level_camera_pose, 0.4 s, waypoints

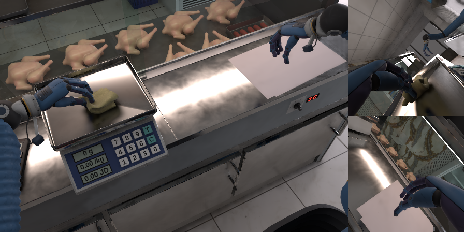R 358 763 866, -5 100 7, -65 -9 75, 30, tips 15 19 145, 23 64 142, 6 64 142, -11 65 137. L -275 729 648, 55 71 44, -56 71 -43, 9, tips 14 -23 144, 24 -46 143, 6 -47 143, -11 -42 137. Camera 898, -2 78 62, 100 2 0
R589691466495600507435491575030t500500500i500500500m500500500r500500500 L431682412555571544444571457009t500500500i500500500m500500500r500500500

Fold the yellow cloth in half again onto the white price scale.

Rt500499500m500501500 L425685408555571544444571456000t501495500i498505498m500503498
